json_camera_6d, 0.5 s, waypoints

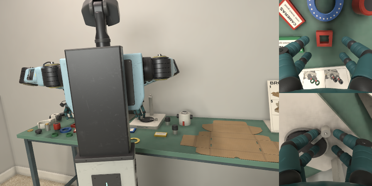R 5 162 1379, 24 93 30, -41 -19 89, 26, tips 19 -21 131, 19 22 131, -19 20 131, -19 -20 131. L -465 172 1381, 7 98 20, -88 -3 47, 60, tips 19 38 131, 19 -38 131, -19 -38 131, -19 38 131. Base. Camera 1262, -7 -98 -20
{"right": {"position": [0.005, 0.162, 1.379], "rotation": [-0.883, 0.331, -0.332, -0.406, -0.185, 0.895], "gripper": 0.026, "thumb": [0.019, -0.021, 0.131], "index": [0.019, 0.022, 0.131], "middle": [-0.019, 0.020, 0.131], "ring": [-0.019, -0.020, 0.131]}, "left": {"position": [-0.465, 0.172, 1.381], "rotation": [-0.461, 0.211, -0.862, -0.885, -0.031, 0.465], "gripper": 0.060, "thumb": [0.019, 0.038, 0.131], "index": [0.019, -0.038, 0.131], "middle": [-0.019, -0.038, 0.131], "ring": [-0.019, 0.038, 0.131]}, "base": [0.000, 0.000, 0.000]}

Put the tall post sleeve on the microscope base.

{"right": {"position": [-0.002, 0.135, 1.370], "rotation": [-0.883, 0.331, -0.332, -0.406, -0.185, 0.895], "gripper": 0.026, "thumb": [0.019, -0.021, 0.131], "index": [0.019, 0.022, 0.130], "middle": [-0.019, 0.020, 0.131], "ring": [-0.019, -0.020, 0.131]}, "left": {"position": [-0.465, 0.172, 1.381], "rotation": [-0.461, 0.210, -0.862, -0.885, -0.032, 0.465], "gripper": 0.060, "thumb": [0.019, 0.038, 0.131], "index": [0.019, -0.038, 0.131], "middle": [-0.019, -0.038, 0.131], "ring": [-0.019, 0.038, 0.131]}, "base": [0.000, 0.000, 0.000]}
